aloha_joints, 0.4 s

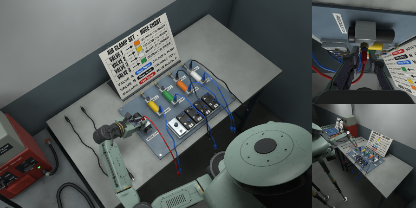R joints -76 85 76 99 -135 -84 -116, 680 53 951, -1 -78 -62, 100 0 -2, 24. Torso joints 617. Base. Camera 134 390 2236, 38 -31 -87, -69 -72 -5
[-1.325, 1.485, 1.320, 1.720, -2.348, -1.462, -2.022, 0.20, 0.617, 0.000, 0.000, 0.000]

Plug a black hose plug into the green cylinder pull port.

[-1.325, 1.490, 1.313, 1.705, -2.356, -1.478, -2.018, 0.21, 0.617, 0.000, 0.000, 0.000]
